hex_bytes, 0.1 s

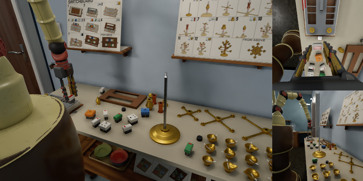R -401 461 907, 1 100 -1, 40 0 92, 44. Base. Camera 593, -2 45 89, 100 5 0

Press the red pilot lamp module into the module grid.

93885F7FF7FF80080DBBE800800800
